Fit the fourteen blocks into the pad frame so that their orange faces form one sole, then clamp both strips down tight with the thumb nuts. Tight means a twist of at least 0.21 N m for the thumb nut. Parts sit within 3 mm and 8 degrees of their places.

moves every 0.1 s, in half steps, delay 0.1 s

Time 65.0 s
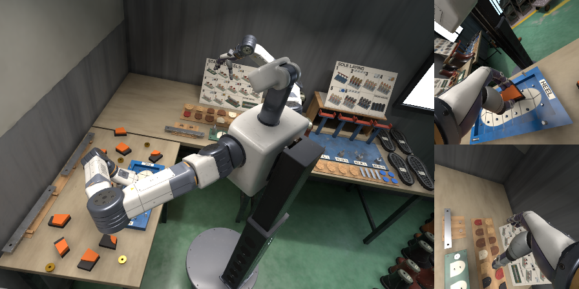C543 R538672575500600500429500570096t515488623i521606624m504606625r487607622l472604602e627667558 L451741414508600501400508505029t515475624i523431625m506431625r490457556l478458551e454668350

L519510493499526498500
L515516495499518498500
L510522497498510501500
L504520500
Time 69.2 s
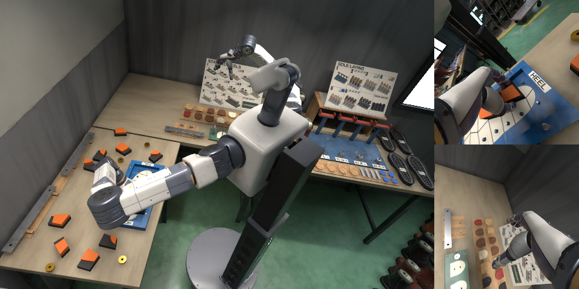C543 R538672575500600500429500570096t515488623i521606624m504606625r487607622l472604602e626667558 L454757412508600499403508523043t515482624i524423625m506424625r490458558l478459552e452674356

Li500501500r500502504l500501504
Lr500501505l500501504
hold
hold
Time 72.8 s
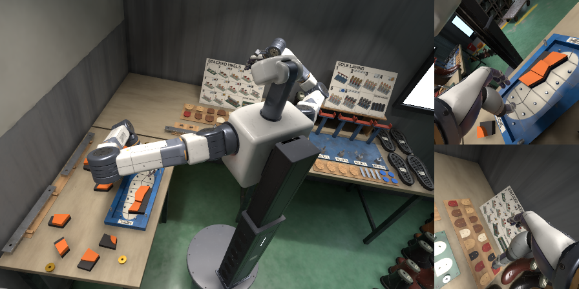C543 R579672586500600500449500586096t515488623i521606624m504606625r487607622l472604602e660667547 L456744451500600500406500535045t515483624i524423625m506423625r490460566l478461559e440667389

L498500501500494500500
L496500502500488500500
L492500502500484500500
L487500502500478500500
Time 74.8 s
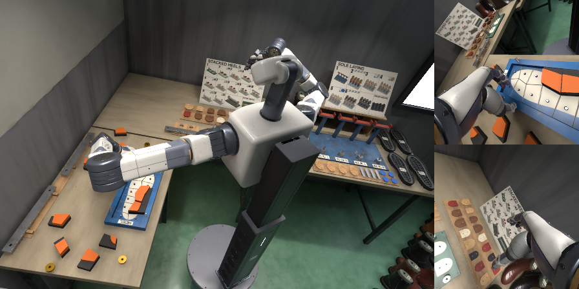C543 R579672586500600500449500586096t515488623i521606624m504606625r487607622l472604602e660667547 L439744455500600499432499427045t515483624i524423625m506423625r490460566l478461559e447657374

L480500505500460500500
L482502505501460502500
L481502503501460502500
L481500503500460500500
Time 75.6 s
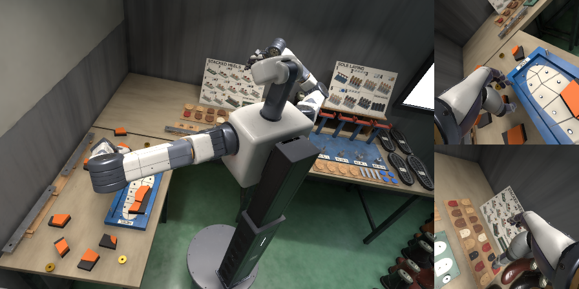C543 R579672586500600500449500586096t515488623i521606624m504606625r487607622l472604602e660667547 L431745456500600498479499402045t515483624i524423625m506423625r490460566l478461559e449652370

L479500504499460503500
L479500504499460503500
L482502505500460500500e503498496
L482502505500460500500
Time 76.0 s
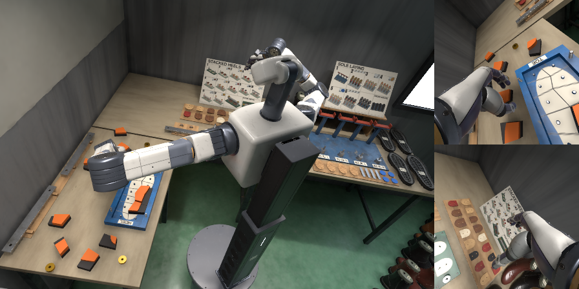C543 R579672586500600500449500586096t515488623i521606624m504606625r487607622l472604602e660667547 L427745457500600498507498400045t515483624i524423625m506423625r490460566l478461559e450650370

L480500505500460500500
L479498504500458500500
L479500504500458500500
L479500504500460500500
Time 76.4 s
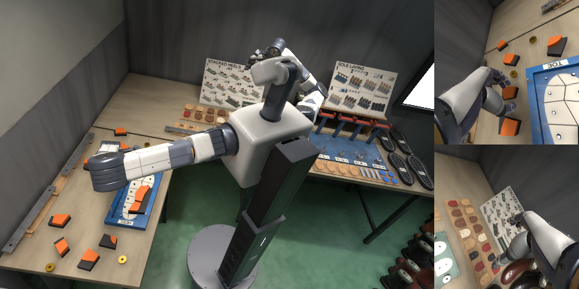C543 R579672586500600500449500586096t515488623i521606624m504606625r487607622l472604602e660668547 L422745458501600498539498408045t515483624i524423625m506423625r490460566l478461559e450651370

L480500505500462500500
L487498505500476500500
L494498501500490500500
hold
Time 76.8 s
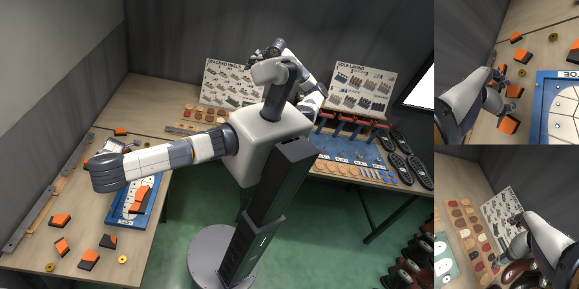C543 R579672586500600500449500586096t515488623i521606624m504606625r487607622l472604602e660668547 L420745459501600498555498416045t515483624i524423625m506423625r490460566l478461559e449652371

hold
hold
L492502502500484500500
L484502504500468500500
L480502505500460500500
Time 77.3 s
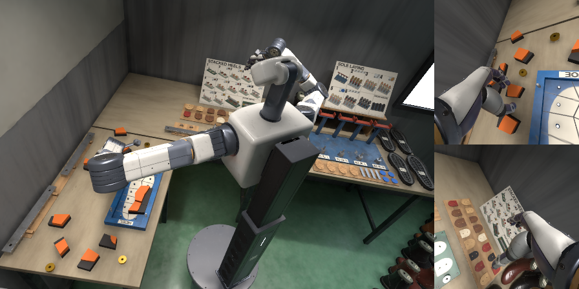C543 R579672586500600500449500586096t515488623i521606624m504606625r487607622l472604602e660668547 L419745459502600498558498418045t515483624i524423625m506423625r490460566l478461559e449653371

L480502505499460498500
L480502505500460500500
L479500504498460501500
L479500504498460501500
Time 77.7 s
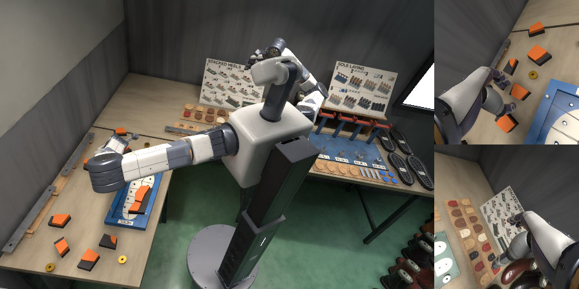C543 R579672586500600500449500586096t515488623i521606624m504606625r487607622l472604602e660668547 L415745460503600499578497438045t515483624i524423625m506423625r490460566l478461559e447656373

L479500502500460500500
L479500504500460500500
L479500504500460500500
L482500505499460498500
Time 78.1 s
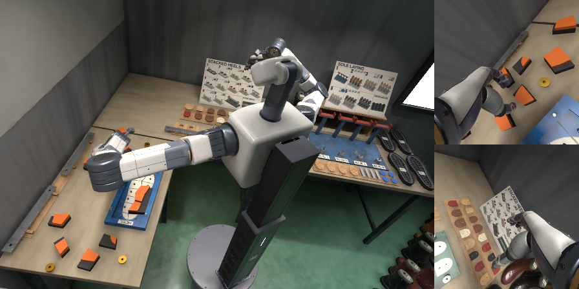C543 R579672586500600500449500586096t515488623i521606624m504606625r487607622l472604602e660668547 L411745460503600500593497463045t515483624i524423625m506423625r490460566l478461559e445659377

L482500505497460499500
L480500505498460501500e487516531
L480500505500460500500
L479500504500460500500
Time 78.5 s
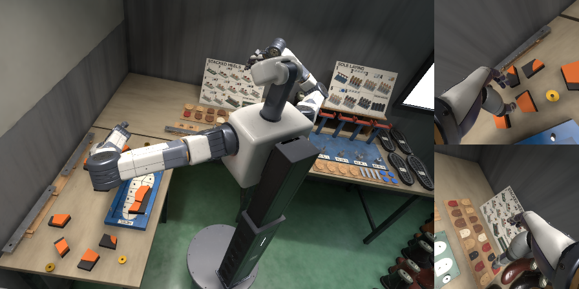C543 R579672586500600500449500586096t515488623i521606624m504606625r487607622l472604602e660667547 L406745461504600500600496495045t515483624i524423625m506423625r490460566l478461559e442664384

L481502503500460500500
L480500505500460500500
L480502505499460498500
L480500505499460498500
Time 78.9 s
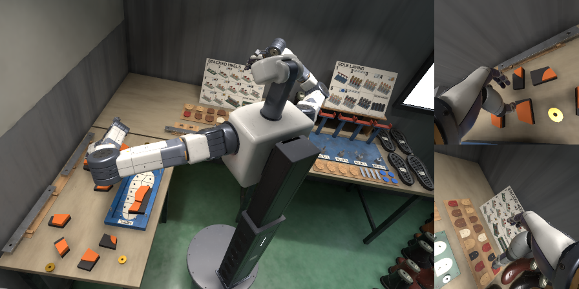C543 R579672586500600500449500586096t515488623i521606624m504606625r487607622l472604602e660667547 L402745462504600502597496523045t515483624i524423625m506423625r490460566l478461559e440669390

L480500505498460501500
L479500504498460501500e490514539
L479500504500460500500
L479498504500460500500
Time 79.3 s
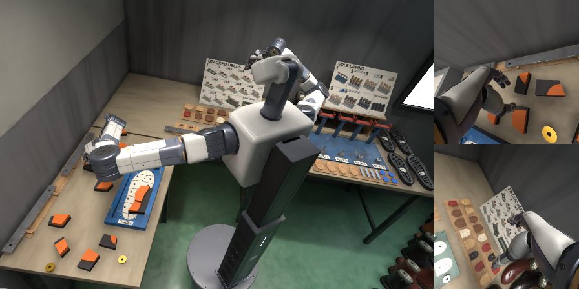C543 R579672586500600500449500586096t515488623i521606624m504606625r487607622l472604602e660667547 L399745462504600502588496547045t515483624i524423625m506423625r490460566l478461559e439672396

L482500505500462500500
L479502504500460500500
L479502504500460500500
L480502505500460500500
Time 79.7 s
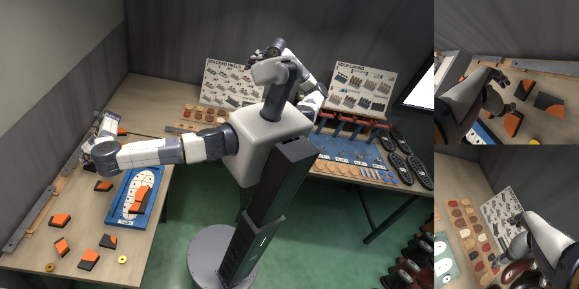C543 R579672586500600500449500586096t515488623i521606624m504606625r487607622l472604602e660667547 L394745463503600504568495573045t515483624i524423625m506423625r490460566l478461559e438676406

L480504505500460500500
L482504505500462500500
L482506505500462500500
L484508504500464500500
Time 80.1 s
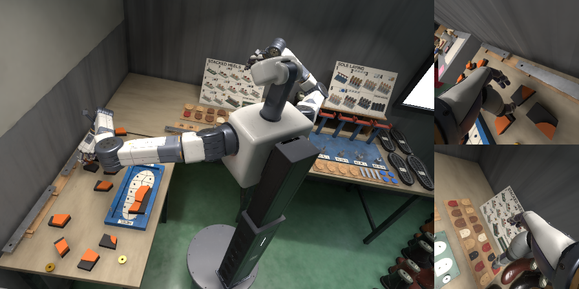C543 R579672586501600500449500586096t515488623i521606624m504606625r487607622l472604602e660667547 L390746464502600504546495589045t515483624i524423625m506423625r490460566l478461559e438679414

L486510503500468500500
L487518502500478500500
L493524504500488500500
L496524502
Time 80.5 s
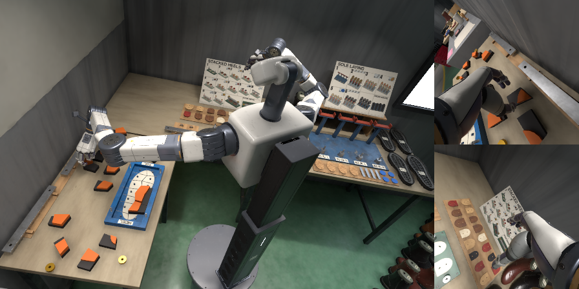C543 R579672586501600500449500586096t515488623i521606624m504606625r487607622l472604602e660667547 L388749465502600505527495596045t515483624i524423625m506423625r490460566l478461559e439682421

L498518501
L499510498
hold
L500500500
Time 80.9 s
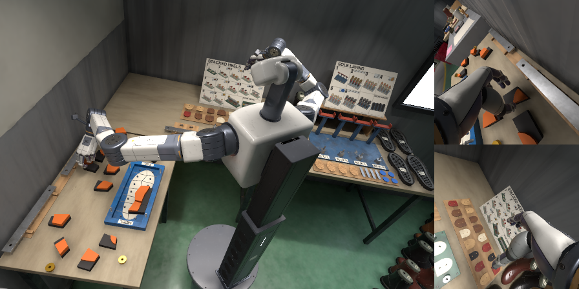C543 R579672586500600500449500586096t515488623i521606624m504606625r487607622l472604602e660667547 L387752465501600505526495596045t515483624i524423625m506423625r490460566l478461559e439683422

hold
L500500500500498500500
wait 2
Lt500504500i500496500m500497500
L501502502
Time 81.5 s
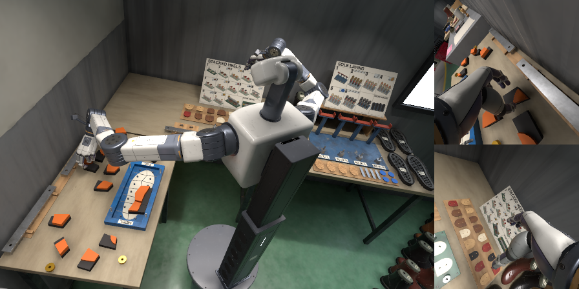C543 R579672586500600500449500586096t515488623i521606624m504606625r487607622l472604602e660667547 L387752465501600505525495597045t515483624i524423625m506423625r490460566l478461559e439683422

L501504502t500503500
L502508499
L502508499
L502510499
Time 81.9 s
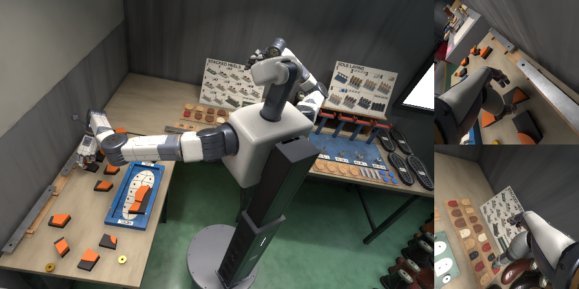C543 R579672586500600500449500586096t515488623i521606624m504606625r487607622l472604602e660667547 L388753465501600505525495597052t515487624i524420625m506420625r490460566l478461559e439683422

L500510500
L500512500
L500512500
L502512499
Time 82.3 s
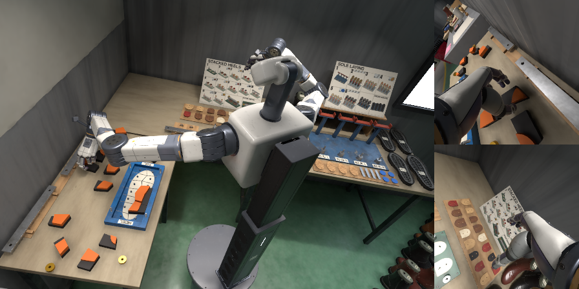C543 R579672586500600500449500586096t515488623i521606624m504606625r487607622l472604602e660667547 L388755465501600505525495597052t515487624i524420625m506420625r490460566l478461559e439684423

L501510497
L501510497
L500510500
L500512500e501498506
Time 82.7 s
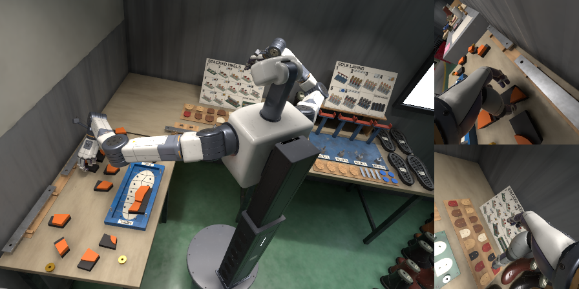C543 R579672586500600500449500586096t515488623i521606624m504606625r487607622l472604602e660667547 L388758464501600505525495597052t515487624i524420625m506420625r490460566l478461559e440685423

L501512502
L501510502
L502508499
L500506500
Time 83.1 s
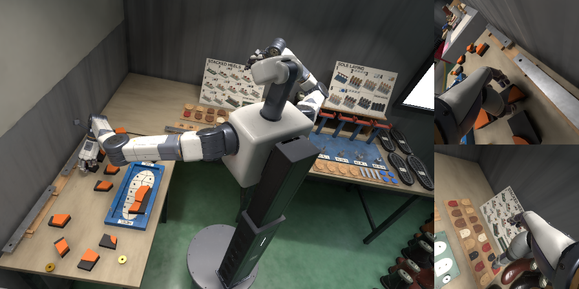C543 R579672586500600500449500586096t515488623i521606624m504606625r487607622l472604602e660667547 L388760465501600505525495597052t515487624i524420625m506420625r490460566l478461559e440685424

hold
hold
hold
Lt500494500i500505500m500505500
hold
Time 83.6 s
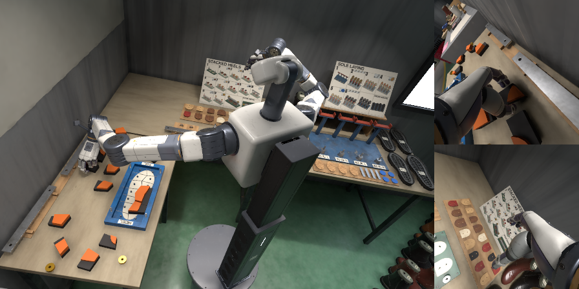C543 R579672586500600500449500586096t515488623i521606624m504606625r487607622l472604602e660667547 L388760465501600505525495597051t515486624i524420625m506420625r490460566l478461559e440686424

Lt500495500i500505500m500505500
Lt500496500i500505500m500505500
Lt500496500m500505500
Lt500501500i500499500m500501500
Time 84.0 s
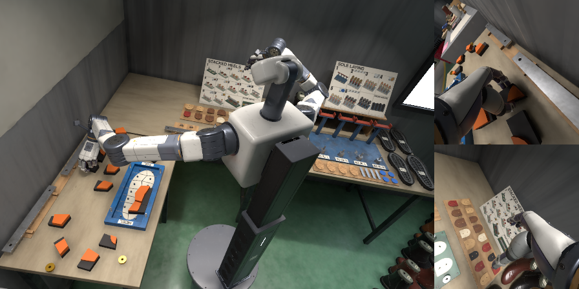C543 R579672586500600500449500586096t515488623i521606624m504606625r487607622l472604602e660667547 L388760465501600505525495597039t515481624i524426625m506427626r490460566l478461559e440686424

Lt501494499i500502500m500503499
Lt501487498i499505499m500505498r500500497l501499498
Lt501483496i499508498m500508497l501499497
Lr500500497
Lt501483497i499509499m500509498r500500497l501500498
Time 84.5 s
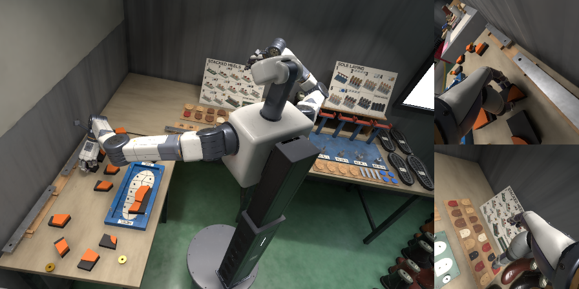C543 R579672586500600500449500586096t515488623i521606624m504606625r487607622l472604602e660667547 L388760465501600505525495597036t515479624i523427625m506428625r490460563l479460556e440686424

Ll500500498
Lr500500497l500500498
Lt501483496m500509497l500500498
Lr500499497l500499498
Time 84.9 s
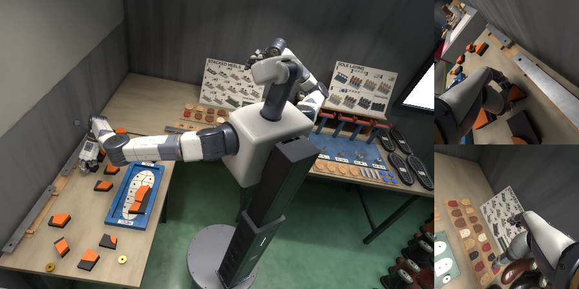C543 R579672586500600500449500586096t515488623i521606624m504606625r487607622l472604602e660667547 L388760465501600505525495597036t515479624i523427626m506428625r490460559l479460554e440686424

hold
L500496500
L500490500r500499498l500499498
L500478500
L500466500
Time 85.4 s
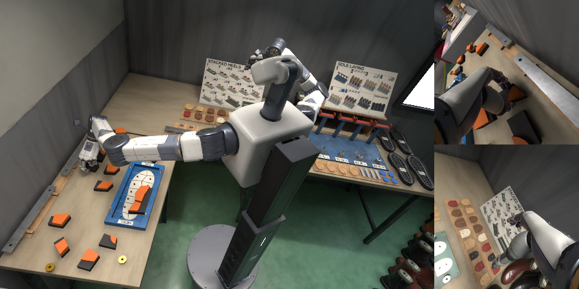C543 R579672586500600500449500586096t515488623i521606624m504606625r487607622l472604602e660667547 L388759465501600505525495597036t515479624i523427626m506428625r490459557l478459551e440685423

L500452500r499498499
L500444500500502500500
L507444501500510500500
L514450502500520500500
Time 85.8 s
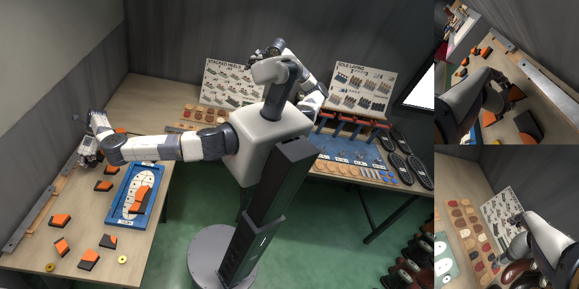C543 R579672586500600500449500586096t515488623i521606624m504606625r487607622l472604602e660667547 L388749465501600505527495596036t515479624i523427626m506428625r490457556l478458551e438681420

L521466501500530500500
L525480501500538500500
L527492500499540498500
L527496500499540498500
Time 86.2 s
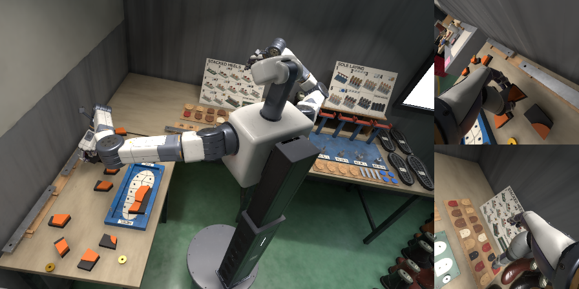C543 R579672586500600500449500586096t515488623i521606624m504606625r487607622l472604602e660667547 L392743465502600504548495588036t515479624i523427626m506428625r490457556l478458551e438677411

L525498501500538500500
L528498502500538500500
L528498502500540500500e501480466
L528500502500540500500
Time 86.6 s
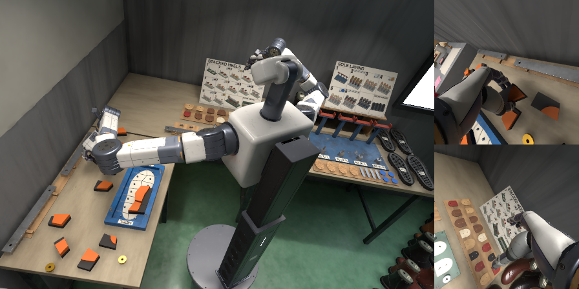C543 R579672586500600500449500586096t515488623i521606624m504606625r487607622l472604602e660667547 L398742465503600503570495571036t515479624i523428626m506428625r490457556l478458551e438675404

L528500502500540500500
L528502502500538500500
L528500502500540500500
L528500502500540500500
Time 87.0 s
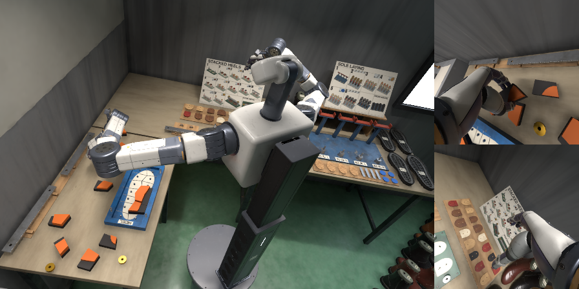C543 R579672586500600500449500586096t515488623i521606624m504606625r487607622l472604602e660667547 L403742466504600502585496552036t515479624i523428626m506428625r490457556l478458551e438672399

L528500502500540500500
L528500502500538500500
L528500502500540500500
L528500502500540500500
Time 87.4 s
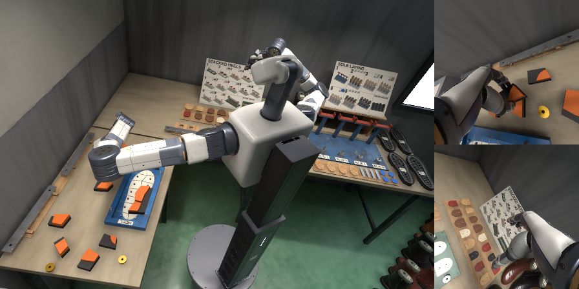C543 R579672586500600500449500586096t515488623i521606624m504606625r487607622l472604602e660667547 L409743466504600500597496522036t515479624i523428626m506428625r490457556l478458551e440669392

L530500501500540500500
L528500502500538500500
L528498502500538500500
L526498503500536500500
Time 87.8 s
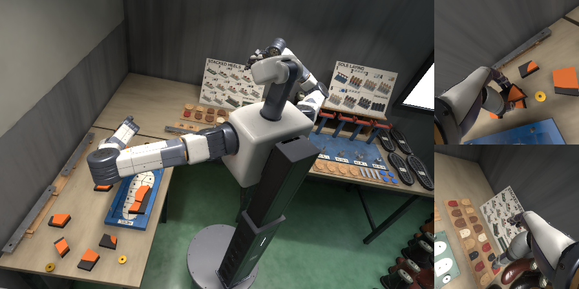C543 R579672586500600500449500586096t515488623i521606624m504606625r487607622l472604602e660667547 L414743467504600499600496498036t515479624i523428626m507428625r490457556l478458551e441667387

L516500501500524500500
hold
hold
hold
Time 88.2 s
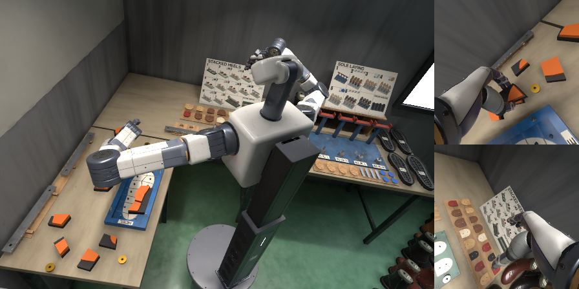C543 R579672586500600500449500586096t515488623i521606624m504606625r487607622l472604602e660667547 L418743467503600498598497480036t515479624i523428626m507428625r490457556l478458551e442665384

L511498499500516500500
L522498500500532500500
L529498499500540500500
L527498500500540500500
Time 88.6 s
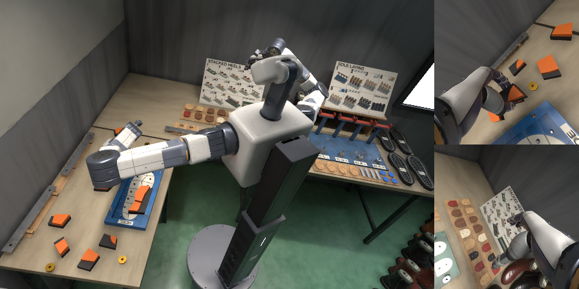C543 R579672586500600500449500586096t515488623i521606624m504606625r487607622l472604602e660667547 L420742467503600498594497466036t515479624i523428626m507428625r490457556l478458551e443662381

L527500500500540500500
L528500502500538500500
L528500502500540500500
L527500500500540500500
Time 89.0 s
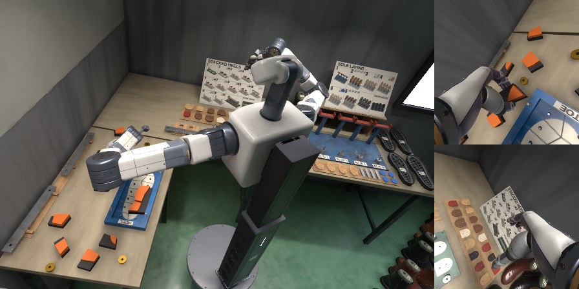C543 R579672586500600500449500586096t515488623i521606624m504606625r487607622l472604602e660667547 L425742467502600497583497444036t515479624i523428626m507428625r490457556l478458551e445660378

L529500499502540499500
L528498497502538499500
L527500500500538500500
L528500502500540500500i500508498m499508498
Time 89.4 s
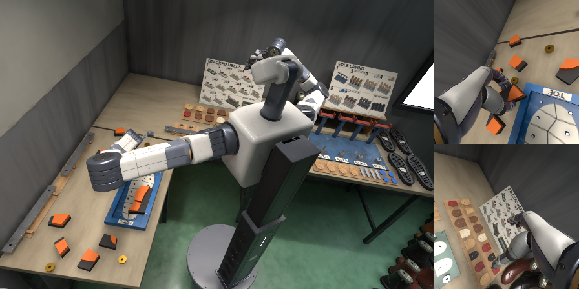C543 R579672586500600500449500586096t515488623i521606624m504606625r487607622l472604602e660667547 L432742467501600497561497421036t515479624i523428626m507428625r490457556l478458551e447656374

L529500503500540500500
L527498500502538499500
L529500499502538499500
L530502501500540500500
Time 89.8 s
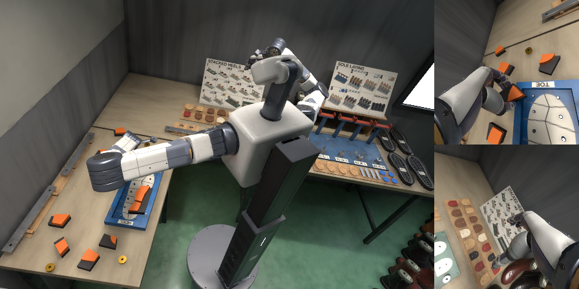C543 R579672586500600500449500586096t515488623i521606624m504606625r487607622l472604602e660667547 L437742468500600497540497408036t515479624i524427625m506428625r490457556l478458551e447655373

L530504503500540500500
L529504503500540500500
L526504503500538500500
L525506501503536501500
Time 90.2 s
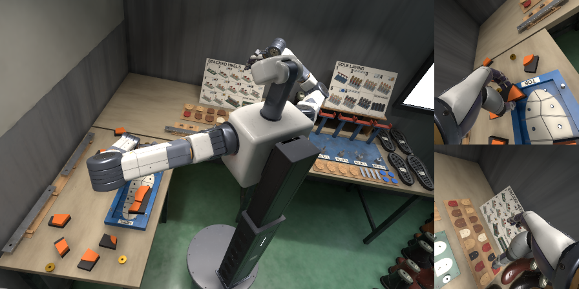C543 R579672586500600500449500586096t515488623i521606624m504606625r487607622l472604602e660667547 L444743468499600497509497400036t515479624i524427625m506428625r490457556l478458551e447654373

L522512500503530501500
L518520500500524500500
L510528502499516498500
L503532501
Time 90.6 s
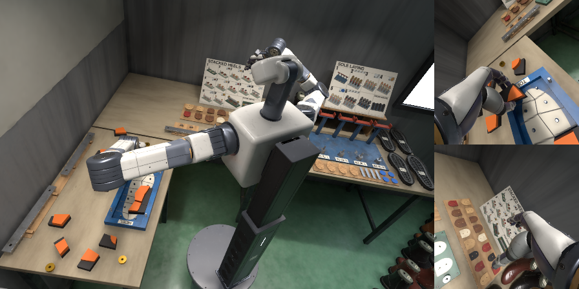C543 R579672586500600500449500586096t515488623i521606624m504606625r487607622l472604602e660667547 L448746468498600498489498401036t515479624i524427625m506428625r490457556l478458551e446656375

L500528500
L500518500
hold
L500502500
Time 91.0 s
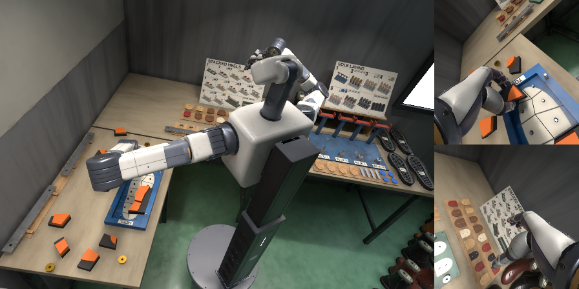C543 R579672586500600500449500586096t515488623i521606624m504606625r487607622l472604602e660667547 L448751469498600498488498401036t515479624i524427625m506428625r490457556l478458551e446658376

hold
hold
hold
L500500500499500503500
hold
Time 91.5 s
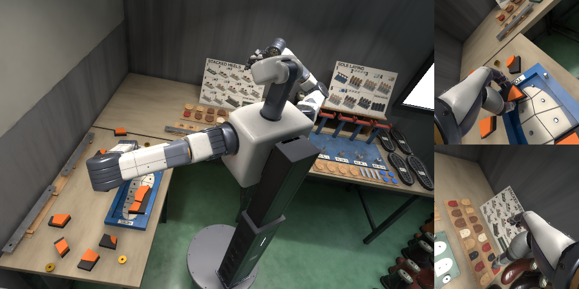C543 R579672586500600500449500586096t515488623i521606624m504606625r487607622l472604602e660667547 L448751468498600498488498401036t515479624i524427625m506428625r490457556l478458551e445659376

L500502500499500503500
L500504500498498501500
L500506500
L498506501
